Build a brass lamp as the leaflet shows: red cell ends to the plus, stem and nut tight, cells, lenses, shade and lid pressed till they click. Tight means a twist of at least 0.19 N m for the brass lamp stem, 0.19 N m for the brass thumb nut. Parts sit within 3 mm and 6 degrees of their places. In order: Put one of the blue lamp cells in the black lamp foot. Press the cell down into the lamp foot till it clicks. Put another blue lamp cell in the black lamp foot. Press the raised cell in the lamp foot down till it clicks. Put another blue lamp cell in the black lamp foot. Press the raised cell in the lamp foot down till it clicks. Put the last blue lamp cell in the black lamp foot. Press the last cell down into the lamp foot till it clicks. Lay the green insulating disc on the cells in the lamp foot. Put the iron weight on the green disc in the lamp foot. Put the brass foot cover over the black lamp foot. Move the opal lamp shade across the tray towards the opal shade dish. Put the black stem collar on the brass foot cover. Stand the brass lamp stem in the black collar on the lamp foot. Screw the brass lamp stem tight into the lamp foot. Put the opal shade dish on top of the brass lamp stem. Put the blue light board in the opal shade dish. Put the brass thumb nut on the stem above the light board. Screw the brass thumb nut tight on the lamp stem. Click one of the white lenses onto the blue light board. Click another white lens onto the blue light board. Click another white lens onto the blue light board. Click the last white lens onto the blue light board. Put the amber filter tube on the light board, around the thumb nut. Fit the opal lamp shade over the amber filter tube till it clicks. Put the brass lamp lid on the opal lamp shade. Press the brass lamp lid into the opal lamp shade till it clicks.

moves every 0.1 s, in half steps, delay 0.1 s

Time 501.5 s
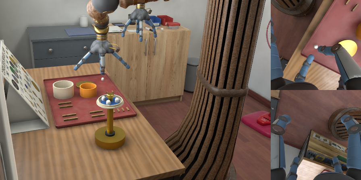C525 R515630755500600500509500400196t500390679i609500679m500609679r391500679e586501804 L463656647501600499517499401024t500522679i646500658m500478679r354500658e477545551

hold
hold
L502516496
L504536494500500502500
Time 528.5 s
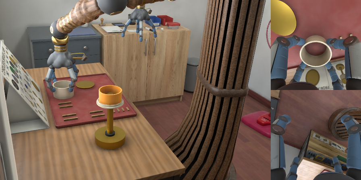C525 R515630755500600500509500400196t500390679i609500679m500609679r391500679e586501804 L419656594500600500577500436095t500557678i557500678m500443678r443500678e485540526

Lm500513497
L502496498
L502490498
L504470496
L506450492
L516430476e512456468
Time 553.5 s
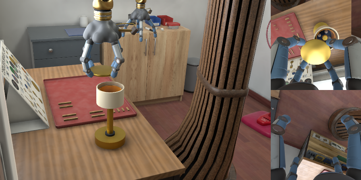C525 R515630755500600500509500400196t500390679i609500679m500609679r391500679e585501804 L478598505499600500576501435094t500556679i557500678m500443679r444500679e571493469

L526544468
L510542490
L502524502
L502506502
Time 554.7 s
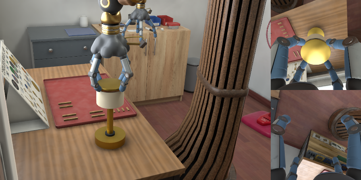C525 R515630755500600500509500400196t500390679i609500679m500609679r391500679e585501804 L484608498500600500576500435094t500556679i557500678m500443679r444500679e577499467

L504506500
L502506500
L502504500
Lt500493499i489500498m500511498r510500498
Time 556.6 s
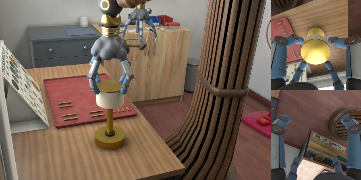C525 R515630755500600500509500400196t500390679i609500679m500609679r391500679e585501804 L484610498500600500576500435107t500564679i563500679m500437679r437500679e576500466

L502478502
L502480502
L502486500
hold
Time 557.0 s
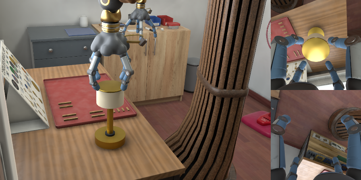C525 R515630755500600500509500400196t500390679i609500679m500609679r391500679e585501804 L484606498500600500576500435107t500564679i563500679m500437679r437500679e577497467

hold
Lt500497500i498500500m500503500r502500500
Lt500492500i492500500m500508500r508500500
Lt500488500i488500500m500512500r512500500
Lt500488500i488500500m500512500r512500500
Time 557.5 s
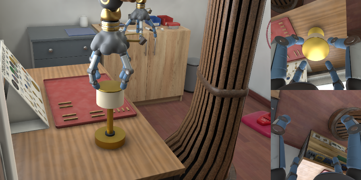C525 R515630755500600500509500400196t500390679i609500679m500609679r391500679e585501804 L484605498500600500576500435101t500560679i561500679m500440679r439500679e577497467

Lt500488500i488500500m500512500r512500500
Lt500488500i489500500m500512500r512500500
Lt500498499i497500499m500503499r503500499
Lt500491497i487500496m500513496r513500496
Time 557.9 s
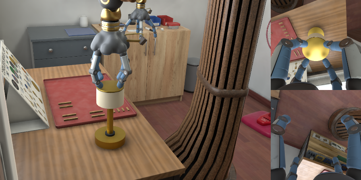C525 R515630755500600500509500400196t500390679i609500679m500609679r391500679e585501804 L484605498500600500576500435070t500544679i546500679m500455679r454500679e577497467

Lt500497500i496500500m500504500r504500500
Lt500498501m500502501r502500501
Lt500500501i499500500m500501500r501500500
Lt500490497i486500495m500514495r514500495
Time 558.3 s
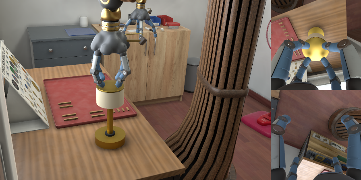C525 R515630755500600500509500400196t500390679i609500679m500609679r391500679e585501804 L484605498500600500576500435059t500540678i540500678m500461678r460500678e577497467

Lt500499500i499500500m500502500r501500500
Lt500503501i504500502m500495502r496500502
L502500500
L502504500i504500502r496500502
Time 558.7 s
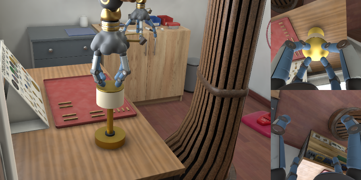C525 R515630755500600500509500400196t500390679i609500679m500609679r391500679e585501804 L484605498500600500576500435055t500538678i537500678m500463678r463500678e577497467

L502506500
L502508500
L502510500
L502510500
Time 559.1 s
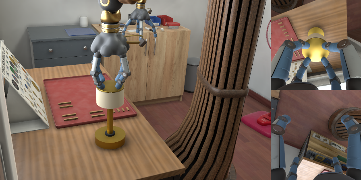C525 R515630755500600500509500400196t500390679i609500679m500609679r391500679e585501804 L484607498500600500576500435059t500539679i540500679m500460678r460500679e577498467

L502512500
L502516500
L502518500
L502522498
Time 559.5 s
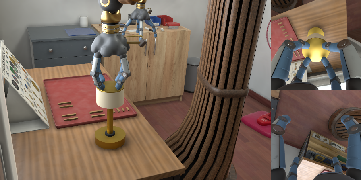C525 R515630755500600500509500400196t500390679i609500679m500609679r391500679e585501804 L484607498500600500576500435059t500540678i540500678m500460678r460501679e576498467

L502524498
Lr501499500
L502522498t500497499i495499499m500505499r505499499
L502516498t500494498i491499497m500509497r510499497
L502508498t500493498i490499497m500510497r511499497
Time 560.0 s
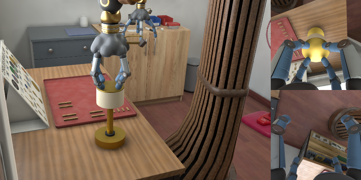C525 R515631755500600500509500400196t500390679i609500679m500609679r391500679e585501804 L484607498500600500576500435059t500540678i540501678m500461678r460501678e576499467

L502496500i491500497e502490502
L502484502i497500500m500502500r503500499
L504482502t500506502i508500503m500491503r491500503
L504498502i509500504
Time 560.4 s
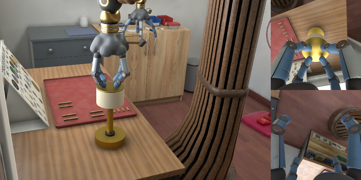C525 R515630754500600500509500400196t500390679i609500679m500609679r391500679e585501804 L484606498500600500576500435043t500533676i531500675m500470675r470500675e576497467

L504506500500500500500
L502502500t500502501i503500501m500497501
hold
hold
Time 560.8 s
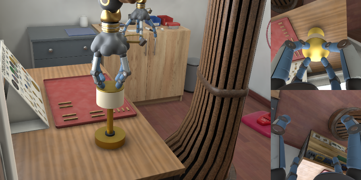C525 R515630755500600500509500400196t500390679i609500679m500609679r391500679e585501804 L484606498500600500576500435059t500539678i539500679m500461678r461500679e576497467

L502494500
L504492500
L504494500
hold
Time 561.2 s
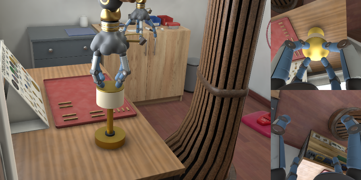C525 R515630755500600500509500400196t500390679i609500679m500609679r391500679e585501804 L484605498500600500576500435060t500540679i539500679m500461679r461500679e577497467

hold
hold
L502478502t500505500i506500500m500494500r494500500
L504456502t500511500i511500500m500488500r488500500
L514440510t500515500i516500500m500484500r484500500e516460512
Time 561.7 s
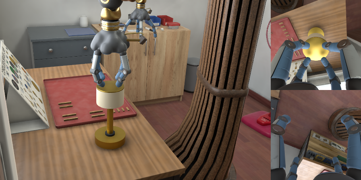C525 R515630754500600500509500400196t500390679i609500679m500609679r391500679e585501804 L484603498500600500576500435062t500541679i541500679m500459679r459500679e577496467

L528432520t500517500i518500500m500482500r482500500e528474508
L544436532t500514500i515500500m500485500r485500500e546496500
L560450544e552498500
L568466548e552518496
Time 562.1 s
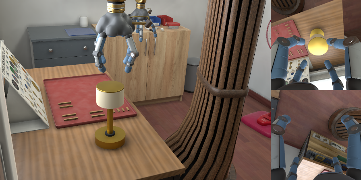C525 R515630755500600500509500400196t500390679i609500679m500609679r391500679e585501804 L490590502500600500576500435102t500561679i560500679m500440679r440500679e585490469

L566478548e548520496
L556486540
L544490532
L524496518
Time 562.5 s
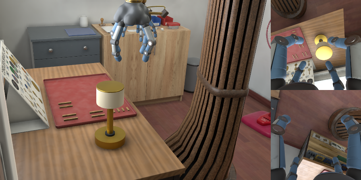C525 R515630755500600500509500400196t500390679i609500679m500609679r391500679e585501804 L503584512499600500576500435109t500564679i564500679m500436679r436500679e596491469

L508500506
L502500500
hold
L504500500500500500500
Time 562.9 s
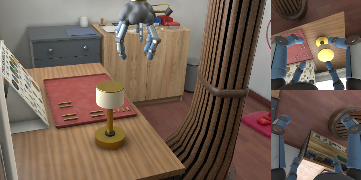C525 R515630755500600500509500400196t500390679i609500679m500609679r391500679e585501804 L506583515500600500576500435109t500564679i564500679m500435679r436500679e598491469

L504500500
hold
hold
hold
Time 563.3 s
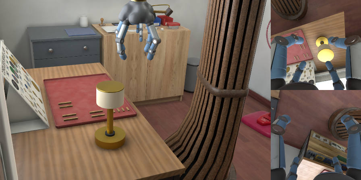C525 R515630755500600500509500400196t500390679i609500679m500609679r391500679e585501804 L506583515500600500576500435109t500564679i564500679m500435679r436500679e598491469

hold
hold
hold
hold
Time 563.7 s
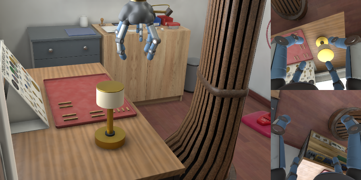C525 R515630755500600500509500400196t500390679i609500679m500609679r391500679e585501804 L506583515500600500576500435109t500564679i564500679m500435679r436500679e598491469

hold
hold
